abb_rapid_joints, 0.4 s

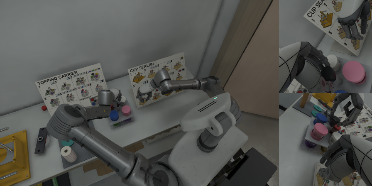R joints 36 48 -40 129 56 -73 15, 545 -127 113, 0 0 -100, 57 82 0, 11, tips 16 37 134, 26 64 135, 7 64 135, -11 44 71. L joints 112 47 -132 114 34 -12 84, 618 44 165, 0 2 -100, -62 78 1, 35, tips 14 -24 134, 26 -74 135, 7 -75 135, -11 -45 61. Torso joints 654. Base. Camera 2 368 1203, 45 -37 -81, -65 -76 -1
T_ROB_R: MoveAbsJ [35.8,48.4,-39.7,129.2,56.2,-73.3,14.9], vmax, fine, tool0;
T_ROB_R: g_MoveTo 10.8;
T_ROB_R: Set_thumb [16.3,37.0,134.4];
T_ROB_R: Set_index [25.6,64.1,135.2];
T_ROB_R: Set_middle [6.9,63.9,135.2];
T_ROB_R: Set_ring [-11.0,43.6,71.4];
T_ROB_L: MoveAbsJ [112.0,47.1,-131.8,113.6,34.3,-11.7,83.9], vmax, fine, tool0;
T_ROB_L: g_MoveTo 34.8;
T_ROB_L: Set_thumb [14.2,-23.8,134.1];
T_ROB_L: Set_index [26.2,-74.4,135.1];
T_ROB_L: Set_middle [6.6,-75.3,134.7];
T_ROB_L: Set_ring [-10.7,-45.4,61.0];
Set_torso [654.0];
Set_base [0.0,0.0,0.0];

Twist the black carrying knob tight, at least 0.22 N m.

T_ROB_R: MoveAbsJ [35.8,48.5,-39.7,129.2,56.3,-73.3,14.9], vmax, fine, tool0;
T_ROB_R: g_MoveTo 11.2;
T_ROB_R: Set_thumb [15.9,36.5,134.1];
T_ROB_R: Set_ring [-10.8,43.5,71.6];
T_ROB_L: MoveAbsJ [109.9,39.5,-137.4,86.8,9.4,41.5,69.0], vmax, fine, tool0;
T_ROB_L: g_MoveTo 19.8;
T_ROB_L: Set_thumb [15.2,-41.7,130.1];
T_ROB_L: Set_index [24.3,-67.6,133.2];
T_ROB_L: Set_middle [6.6,-69.3,132.9];
T_ROB_L: Set_ring [-10.6,-45.4,60.9];
Set_base [-0.1,0.1,0.0];
